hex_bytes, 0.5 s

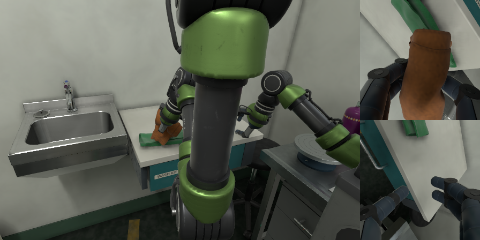R 238 397 745, -29 69 67, -1 -70 72, 34, tips 0 -26 146, 12 25 147, -12 25 147. L -32 378 718, -14 66 74, -49 60 -63, 12, tips 0 19 146, 12 -9 148, -12 -11 148. Base. Camera 1337, 2 46 89, 100 -4 0

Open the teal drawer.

7FE8007FE800800800BB68008008008008008008008008008027FF7FE800800800FEE8008008008008008008008008006408077FA
